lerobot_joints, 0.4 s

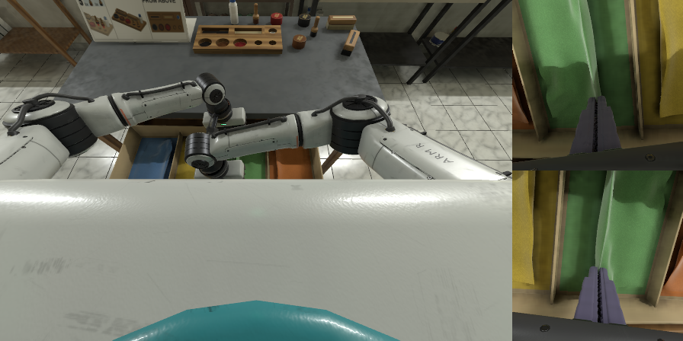R joints 67 -9 -103 83 69 -88 96, 315 73 690, 0 -17 -99, 0 -99 17, 3. L joints 65 24 -87 78 75 -70 -126, 494 74 690, 0 -17 -99, 0 99 -17, 2. Torso joints 311. Base. Head 0 66. Camera 130 0 1257, 41 0 -91, 0 -100 0
{"right_j1.pos": 66.9, "right_j2.pos": -8.6, "right_j3.pos": -103.2, "right_j4.pos": 82.6, "right_j5.pos": 69.2, "right_j6.pos": -88.1, "right_j7.pos": 96.2, "right_grip.pos": 2, "left_j1.pos": 65.1, "left_j2.pos": 23.9, "left_j3.pos": -87.4, "left_j4.pos": 77.9, "left_j5.pos": 74.9, "left_j6.pos": -70.2, "left_j7.pos": -126.0, "left_grip.pos": 2, "t1.pos": 311.2, "forward.pos": 0.0, "left.pos": 0.0, "turn_left.pos": 0.0, "pan.pos": 0.0, "tilt.pos": 65.9}

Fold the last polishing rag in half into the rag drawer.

{"right_j1.pos": 66.3, "right_j2.pos": -13.2, "right_j3.pos": -105.2, "right_j4.pos": 75.8, "right_j5.pos": 70.2, "right_j6.pos": -87.2, "right_j7.pos": 94.8, "right_grip.pos": 4, "left_j1.pos": 64.2, "left_j2.pos": 26.2, "left_j3.pos": -88.2, "left_j4.pos": 77.7, "left_j5.pos": 76.2, "left_j6.pos": -67.3, "left_j7.pos": -128.6, "left_grip.pos": 2, "t1.pos": 309.5, "forward.pos": -0.1, "left.pos": -0.1, "turn_left.pos": 0.0, "pan.pos": 0.0, "tilt.pos": 65.9}
